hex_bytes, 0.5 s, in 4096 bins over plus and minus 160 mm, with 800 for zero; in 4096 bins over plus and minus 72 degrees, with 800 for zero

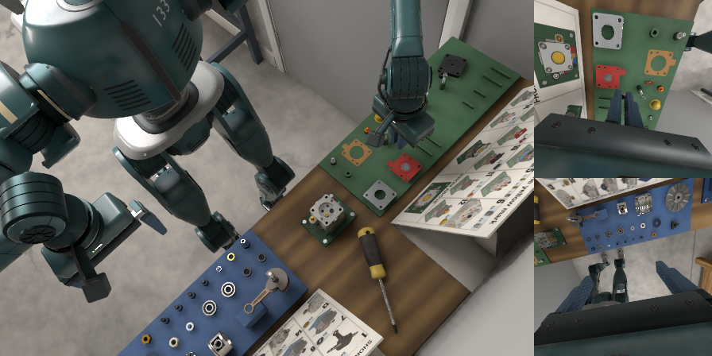R -333 590 162, 0 100 0, -74 0 -67, 110. L 105 810 428, 0 100 1, -58 0 81, 7. Base. Camera 888, -18 89 41, 98 20 0

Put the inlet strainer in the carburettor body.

800800800800800800000DBA7457567FD805788FFF800800800
